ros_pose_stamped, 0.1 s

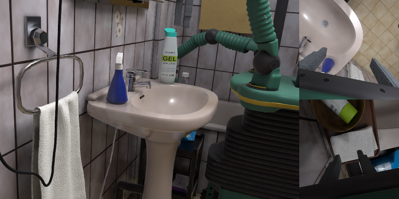R 607 -348 623, -1 0 -100, -100 2 1, 42. L 378 466 1132, 0 0 -100, -47 88 0, 110. Base. Camera 126 1565 1157, 29 -92 -27, -94 -32 8
right_pose: {position: {x: 0.6069, y: -0.3481, z: 0.6228}, orientation: {x: 0.700, y: -0.714, z: -0.005, w: 0.004}}
right_gripper: {position: 0.0421}
left_pose: {position: {x: 0.3784, y: 0.4659, z: 1.1315}, orientation: {x: -0.242, y: 0.970, z: -0.001, w: 0.001}}
left_gripper: {position: 0.1100}
base: {forward: 0.0000, left: 0.0000, turn_left: 0.000}

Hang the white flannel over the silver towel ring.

right_pose: {position: {x: 0.6118, y: -0.3481, z: 0.5872}, orientation: {x: 0.700, y: -0.714, z: 0.000, w: 0.002}}
left_pose: {position: {x: 0.3781, y: 0.4660, z: 1.1314}, orientation: {x: -0.242, y: 0.970, z: -0.001, w: 0.001}}
base: {forward: 0.0000, left: -0.0001, turn_left: 0.000}
